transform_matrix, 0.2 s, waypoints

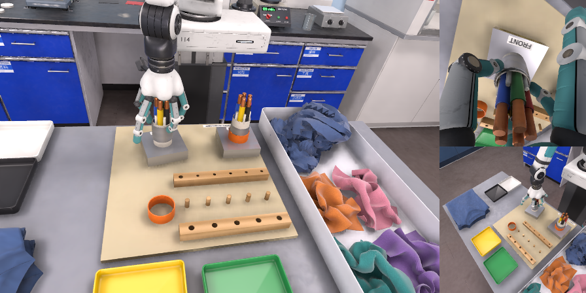R 376 -130 115, 0 0 -100, 42 91 0, 49, tips 0 -35 147, 100 -32 140, 19 26 146, -18 25 146, -89 -29 145. Camera 995 -156 548, -74 23 -63, 21 97 11
matrix: -0.909 0.418 -0.001 0.376 0.418 0.909 0.000 -0.130 0.001 0.000 -1.000 0.115; gripper: 0.049; thumb: 0.000 -0.035 0.147; index: 0.100 -0.032 0.140; middle: 0.019 0.026 0.146; ring: -0.018 0.025 0.146; little: -0.089 -0.029 0.145

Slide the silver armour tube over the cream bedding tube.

matrix: -0.908 0.418 0.000 0.375 0.418 0.908 0.000 -0.129 0.000 0.000 -1.000 0.109; gripper: 0.035; thumb: -0.001 -0.027 0.144; index: 0.100 -0.032 0.141; middle: 0.014 0.019 0.144; ring: -0.014 0.019 0.144
